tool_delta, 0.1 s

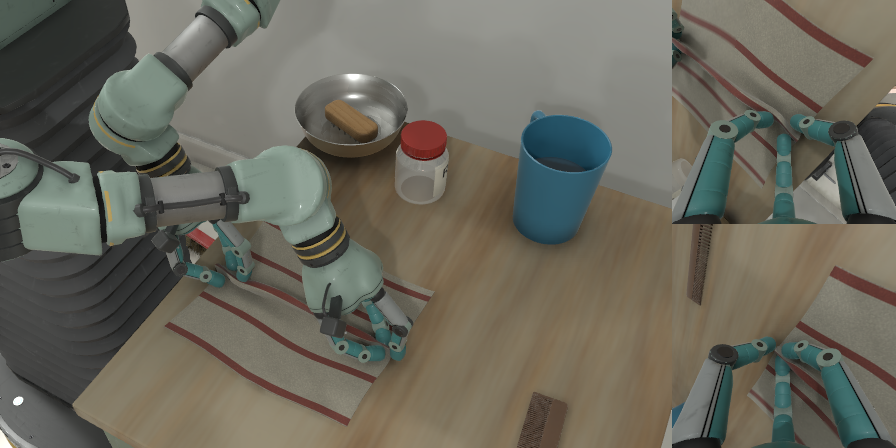R 36 743 485, 41 88 -26, -75 48 45, 9, tips 0 -20 147, 5 2 144, -11 4 146. L -155 742 605, 37 90 -24, -83 21 -51, 22, tips 0 17 146, 19 -11 147, -15 -9 146. Camera 759, -2 74 68, 100 2 0

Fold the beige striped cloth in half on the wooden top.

R500500500500500500497t500500500i497499498m502500499 L498499501500500500537t500522500i510495500m480490500
